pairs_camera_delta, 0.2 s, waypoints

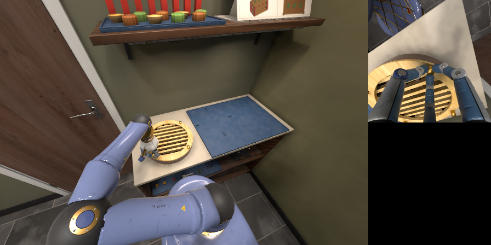R -170 173 675, -1 69 73, -78 -46 43, 11, tips 0 -12 146, 13 7 146, -12 7 146. Base. Camera 1530, 0 -69 -73

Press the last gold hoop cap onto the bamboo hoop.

position x=+0 y=+4 z=+4 rotation rx=+0.0 ry=-0.1 rz=-0.1 grip=-11 thumb thumb_x=+1 thumb_y=+14 thumb_z=-8 index index_x=-22 index_y=-11 index_z=-14 middle middle_x=+20 middle_y=-11 middle_z=-13 | base forward=+0 left=+0 turn_left=+0.0
